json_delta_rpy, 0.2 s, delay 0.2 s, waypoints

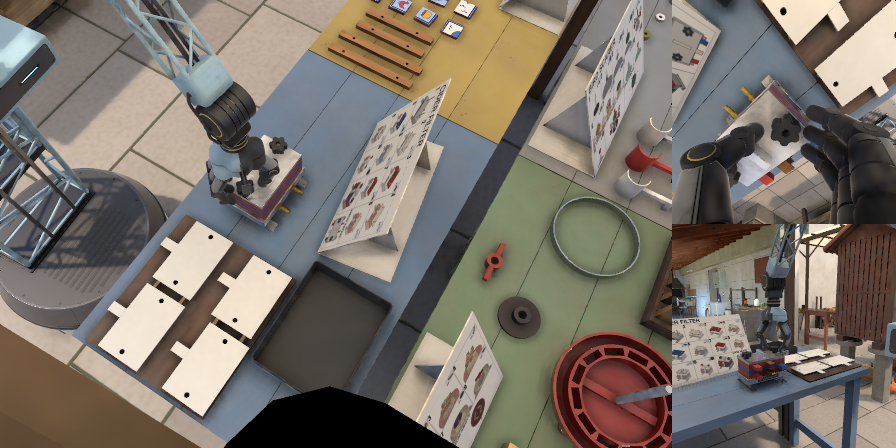R 686 181 144, 0 0 -100, -77 -64 0, 52, tips 0 -39 176, 30 36 178, 0 37 178, -30 36 178. Base. Camera 1105 -264 1222, -16 38 -91, 89 45 3

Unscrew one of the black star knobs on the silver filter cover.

{"arm": {"position": {"x": 0.1, "y": 0.2, "z": -2.4}, "rotation": {"roll": 0.0, "pitch": 0.0, "yaw": 3.4}, "grip": 0.18, "thumb": {"thumb_x": 0.0, "thumb_y": 11.0, "thumb_z": 0.0}, "index": {"index_x": 0.0, "index_y": -9.4, "index_z": 0.0}, "middle": {"middle_x": 0.0, "middle_y": -10.3, "middle_z": 0.0}, "ring": {"ring_x": 0.0, "ring_y": -9.4, "ring_z": 0.0}}, "base": {"forward": -0.1, "left": 0.0, "turn_left": 0.0}}
